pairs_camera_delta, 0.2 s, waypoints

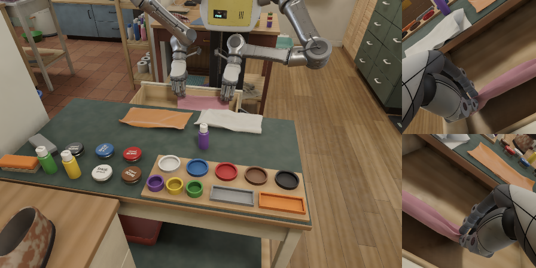R -84 -188 1194, 5 80 60, -17 60 -78, 0, tips 17 43 134, 24 58 135, 6 58 135, -11 54 132. L 108 -167 1170, -7 79 61, 17 -60 78, 0, tips 18 -46 132, 25 -62 135, 7 -61 135, -11 -58 131. Base. Camera 1376, 0 -78 -63

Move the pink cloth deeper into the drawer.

R: position x=+2 y=-23 z=-7 rotation rx=+0.6 ry=+0.3 rz=-0.4 thumb thumb_x=+1 thumb_y=+9 thumb_z=-3 index index_x=-1 index_y=-6 index_z=-2 middle middle_x=+0 middle_y=-2 middle_z=+0 ring ring_x=+0 ring_y=+0 ring_z=+0 | L: position x=+2 y=-23 z=-7 rotation rx=+1.1 ry=-0.3 rz=+0.4 grip=+1 thumb thumb_x=+0 thumb_y=-5 thumb_z=-2 index index_x=-1 index_y=+5 index_z=-1 middle middle_x=+0 middle_y=+2 middle_z=+0 ring ring_x=+0 ring_y=+1 ring_z=+0 | base forward=+0 left=+0 turn_left=+0.0
